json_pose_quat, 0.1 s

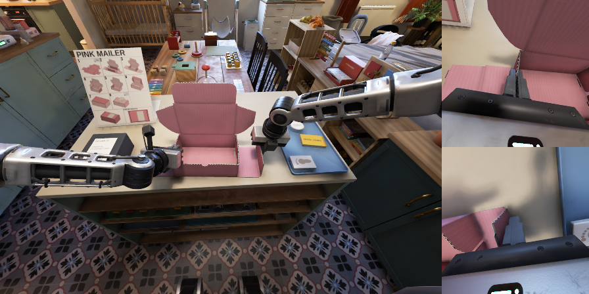R 493 -164 17, 15 7 -99, -3 -100 -8, 0. L 492 146 51, 82 -16 -54, -19 -98 1, 2. Base. Camera 117 -2 477, 66 -2 -75, -3 -100 0
{"right": {"position": [0.493, -0.164, 0.017], "rotation": [0.038, -0.996, 0.019, -0.075], "gripper": 0.000}, "left": {"position": [0.492, 0.146, 0.051], "rotation": [0.049, 0.875, -0.081, 0.474], "gripper": 0.002}, "base": [0.000, 0.000, 0.000]}

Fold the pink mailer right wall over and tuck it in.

{"right": {"position": [0.495, -0.158, 0.011], "rotation": [0.004, -0.997, 0.023, -0.069]}, "left": {"position": [0.490, 0.145, 0.041], "rotation": [0.050, 0.878, -0.084, 0.469], "gripper": 0.000}}
